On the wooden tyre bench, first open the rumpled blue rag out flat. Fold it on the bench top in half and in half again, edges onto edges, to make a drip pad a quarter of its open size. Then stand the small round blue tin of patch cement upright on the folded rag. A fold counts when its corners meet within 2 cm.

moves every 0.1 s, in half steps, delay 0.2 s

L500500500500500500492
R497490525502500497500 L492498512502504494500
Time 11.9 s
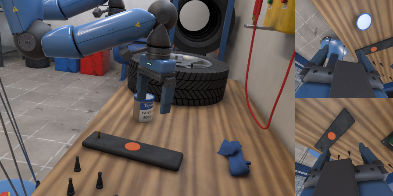C520 R509564407500600500560500420094e432527408 L472547492500600500560500420094e397514493

R496476563505498493500 L480494530505510486483
R494468586506498492500 L472490541508514481500
R494464593506498492500 L469488544509516480475
R494464593508498491500 L471490543509516480500
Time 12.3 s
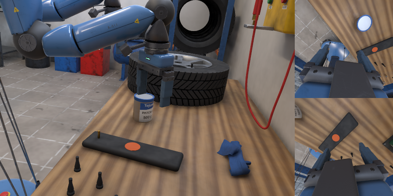C520 R509561416503600502561500421094e431527409 L470546496507600502556498417091e393516494

R495466591508498491500 L472490541509514480492
R495468589508498491500 L472490541508514481500
R495466591508498491500 L470490540508516481491
R495466591508498491500 L472490541509516480500
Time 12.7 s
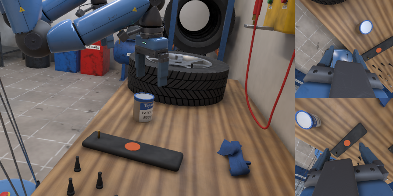C520 R507554436510599507562500421094e431527413 L463544506523597507546496411061e380522496

R495466591508500491500 L472488541509514480492
R495464591508498491500 L472488541509514480500
R495464591508498491500 L472490541509514480492
R494466590508498491500 L470490540508516481500
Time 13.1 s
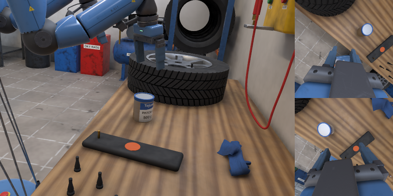C520 R506547454516598513562500422094e432526418 L458541514537592509535495407044e367527497

R495466589507498490500 L471488538510516482492
R495466591506498492500 L471488538509514480500
R495466591507498493500 L470488540509514480500
R495474567506498495500 L478490531507510486500
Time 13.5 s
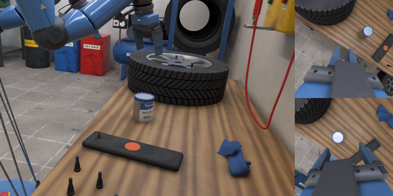C520 R505538477523595518564499423094e435524425 L451539523553584510522498402028e355529497

R497488529
L500500500501502498500
hold
hold
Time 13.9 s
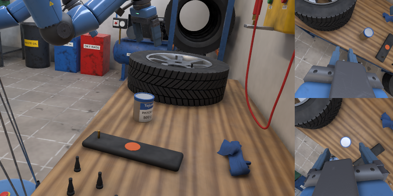C520 R504534488526594521564500423094e438522432 L447537529561579510516500401028e347530495

R500498500501500498500
R499502502 L497502501
R497512501e500512500 L497510501e500512500
R498524499e502524501 L500522500e502526501
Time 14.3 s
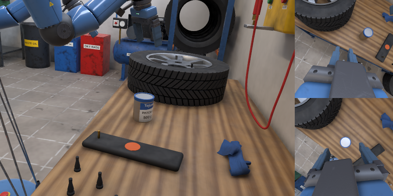C520 R505534488527594522564500423094e438522432 L447537528561579510515500401028e347530495

R501534498e502536501 L501532498e503536502
R503542499e500540500 L503542499e500540500
R500550500e497542498 L500552500e497540498
R500550500e497542498 L499550502e494540498
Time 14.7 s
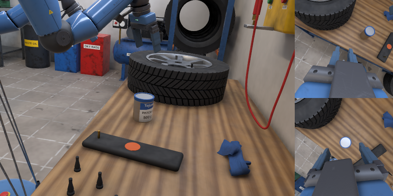C520 R504541488527594522564500423094e437527431 L447543528561579510515500401028e347534495

R500542500e500540500 L497542501e498540499
R498538499e502540501 L498540499e500540500
R498538499e502540501 L501540498e500540500
R500538500e502540501 L500538500e502540501
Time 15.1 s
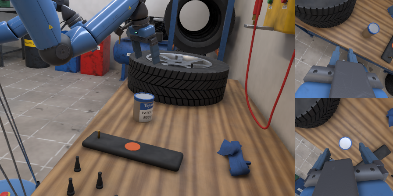C520 R505551488527594522564500423094e437536431 L447554529561579510515500401028e346543494

R500538500e502540501 L500538500e502540501
R500540500e502540501 L500540500e500540500
R500540500e500540500 L500542500e500540500
R500536500e502538501 L498538499e502540501
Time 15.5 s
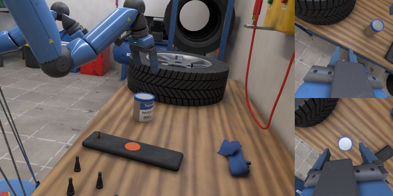C520 R504560488527594522564500423094e437545431 L447563528561579510515500401028e346552494

R500538500e502540501 L498538499e500540500
R500538500e502540501 L500538500e502540501
R500540500e502540501 L500538500e502540501
R500538500e502540501 L500538500e502540501
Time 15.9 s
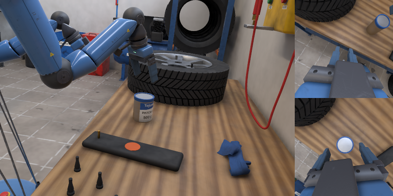C520 R505569488527594522564500423094e437554431 L447572528561579510515500401028e346561494

R498540499e500540500 L500540500e500540500
R500536500e502540501 L500538500e502540501
R500530500e505538503 L500530500e506540502
R500516500e505526503 L500516500e506528502
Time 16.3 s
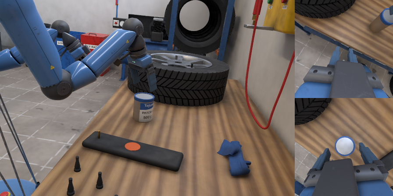C520 R504578488527594522564500423094e437563431 L447581528561579510515500401028e346570494

hold
hold
R498502499
hold
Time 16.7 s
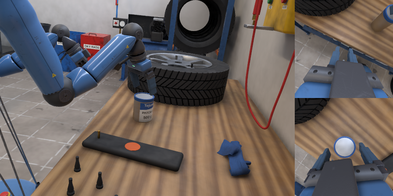C520 R505580488527594522564500423094e438569432 L447584529561579510515500401028e347576495

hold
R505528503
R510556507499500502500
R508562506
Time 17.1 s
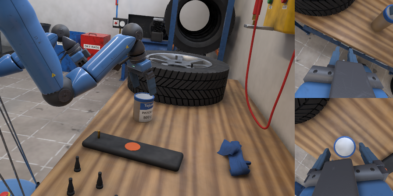C520 R505581488527594522564500423094e437569431 L447584528561579510515500401028e347576495

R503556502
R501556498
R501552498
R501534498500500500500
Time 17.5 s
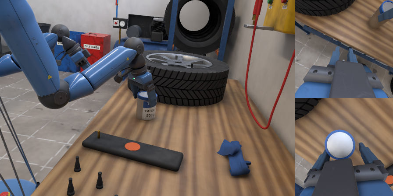C520 R506595489526594522564500423094e435570429 L447584529561579510515500401028e347576495

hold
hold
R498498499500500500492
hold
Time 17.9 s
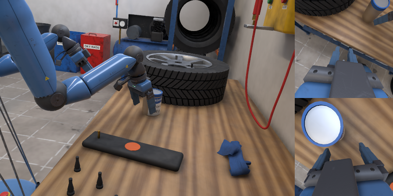C520 R506601489526594522564500423094e433571428 L447584528561579510515500401028e347576495

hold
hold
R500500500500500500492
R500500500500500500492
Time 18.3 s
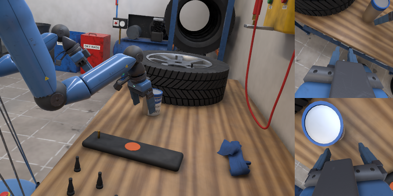C520 R506600489526594522564500423086e433571428 L447584528561579510515500401028e347576495

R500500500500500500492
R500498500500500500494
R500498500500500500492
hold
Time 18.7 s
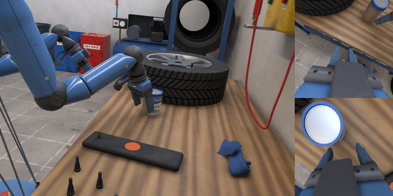C520 R506601489525594522564500423072e433571428 L447584528561579510515500401028e347576495

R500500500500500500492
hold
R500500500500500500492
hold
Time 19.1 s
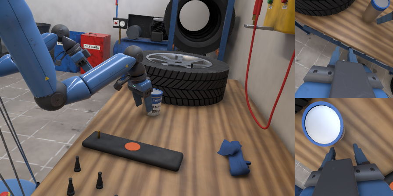C520 R506600489525594522564500423059e433571428 L447584528561579510515500401028e347576495

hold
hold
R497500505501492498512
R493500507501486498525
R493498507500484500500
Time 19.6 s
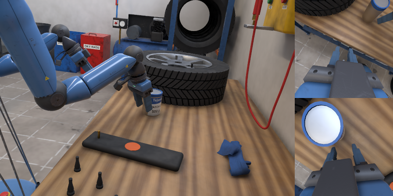C520 R506600489525594522565500424051e433571428 L447584528561579510515500401028e347576495

R493498507500484500538
R494498508500484500500
R496500509500486500518
R504500515500488500500
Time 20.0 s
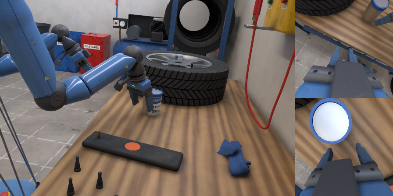C520 R504600491523594525574500432083e433571427 L447584528561579510515500401028e347576495

R510500521500492500500
R518498530
R525498534
R528500536
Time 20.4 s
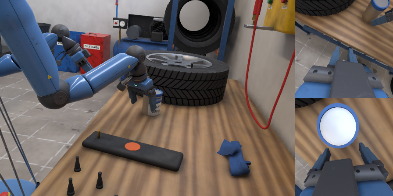C520 R506600495521594527579500438094e435570429 L447584528561579510515500401028e347576495

R528500536
R528498536501500498500
R527498535
R517498521
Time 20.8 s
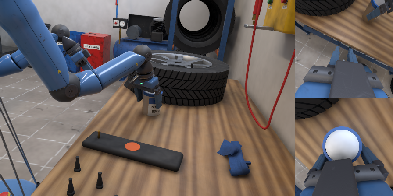C520 R512600503521594527579500438094e441566435 L447584529561579510515500401028e347576495

hold
hold
R498500499500500500492
hold
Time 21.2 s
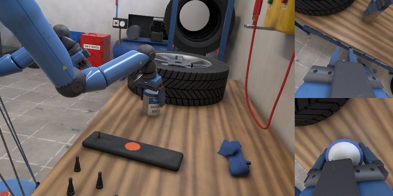C520 R515600507522594527579500438094e444563439 L447584529561579510515500401028e347576495

hold
hold
R500498500
R500498500500500500492
hold
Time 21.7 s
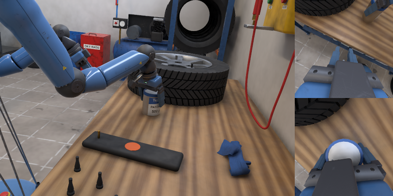C520 R515600507521594527579500438086e444563439 L447584529561579510515500401028e347576495

hold
hold
R500500500500500500492
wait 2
R501464488
R503430475
R505424457500504500500
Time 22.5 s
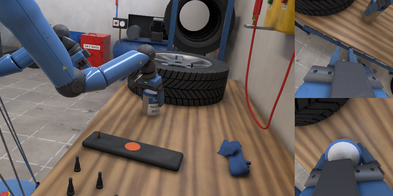C520 R515600507521594527579500438084e444563439 L447584528561579510515500401028e347576495

R505438436500510500500
R508460411500520500500
R511480389500528500500
R512492377500530500500
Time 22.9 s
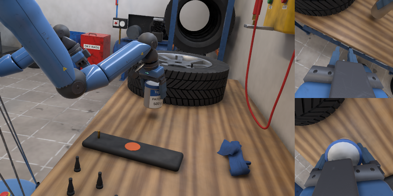C520 R516587498522594526577500436084e446564436 L447584529561579510515500401028e347576495

R513496375500532500500
R513496375500532500500
R511496374500532500500
R512496373498532499500
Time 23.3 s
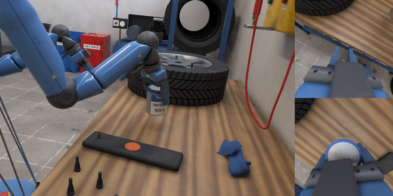C520 R518585472527594521561500420084e441569426 L447584528561579510515500401028e347576495

R511496371498532499500
R510494373500532500500
R511494374500532500500
R512496373498532499500
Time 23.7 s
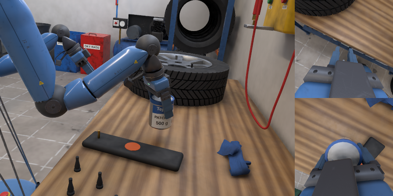C520 R521585445531594514540500408084e437571416 L447584529561579510515500401028e347576495

R511496371498532499500
R511494371498532499500
R510494373498532499500
R510494373498532499500
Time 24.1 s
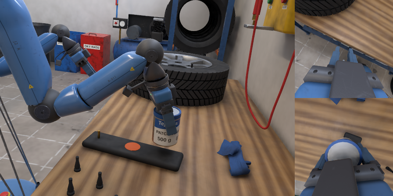C520 R524586417533594506517500402084e436572409 L447584528561579510515500401028e347576495

R509498378498530499500
R508512401500524500500
R505530426500516500500
R504544449498508499500
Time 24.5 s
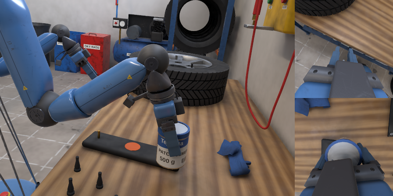C520 R525586393534594499497500400084e438571403 L447584528561579510515500401028e347576495

R502552470
R499544484
R500530493
R499512497
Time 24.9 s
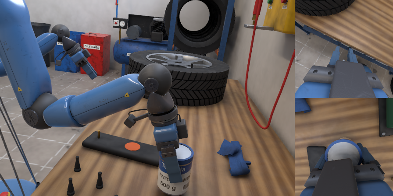C520 R527596378533594496487500401084e436572400 L447584528561579510515500401028e347576495

hold
hold
hold
R500500500501500498510
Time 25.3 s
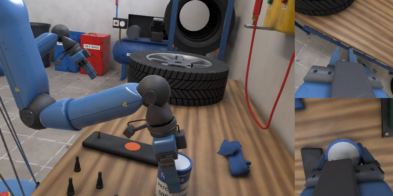C520 R527600377534594495487500401084e435572401 L447584528561579510515500401028e347576495

hold
hold
hold
hold
hold
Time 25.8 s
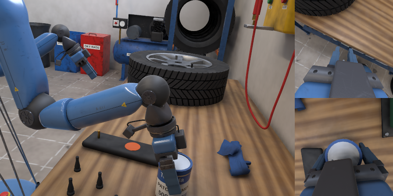C520 R527600377534594496487500401094e435572401 L447584528561579510515500401028e347576495

R494480501
R489446502
R489422502
R488420504
R502436521499498502497
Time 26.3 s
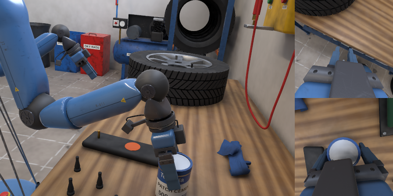C520 R526595377534594496487500401094e435572400 L447584528561579510515500401028e347576495

R529464546499494502500
R552486570500492500500
R564500583501490498500
R568508585501490498497
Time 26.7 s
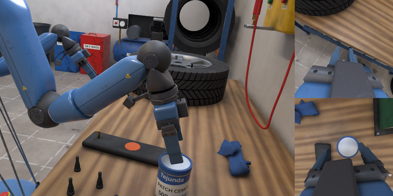C520 R527581382534594496489500401094e442570400 L447584528561579510515500401028e347576495

R567514583502490501500
R566522577501490503497
R565530571501494506500
R564538566502496508497
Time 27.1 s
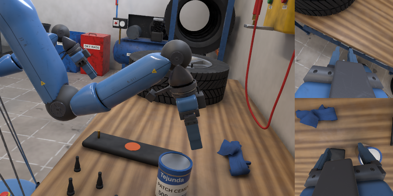C520 R541583401534594499496500400088e452566405 L447584529561579510515500401028e347576495

R565544561502496508500
R565548561500496507497
R563548560499496509500
R558544557502496508497
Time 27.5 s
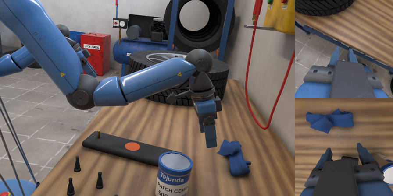C520 R556591416528596500500500400082e463559411 L447584528561579510515500401028e347576495

R551538550501498506500
R547534542501498506497
R533522530499498504500
R514508512501500503497
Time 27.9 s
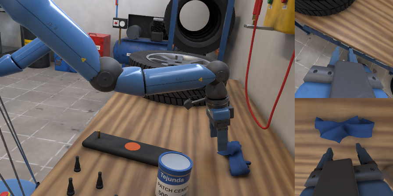C520 R568601428521598501502500400076e477546417 L447584529561579510515500401028e347576495

hold
R499500497501500498497
hold
R500500500500500500497
